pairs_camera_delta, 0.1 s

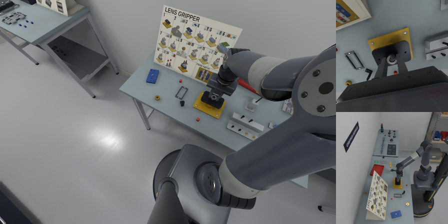R 230 -77 619, 0 44 90, 87 45 -22, 27. Base. Head 30 64. Camera 611, 0 -44 -90

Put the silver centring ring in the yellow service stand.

position x=+1 y=+2 z=+5 rotation rx=+0.1 ry=+0.0 rz=+0.0 grip=-6 | base forward=+0 left=+0 turn_left=+0.0 | head pan=-0.1 tilt=-0.1
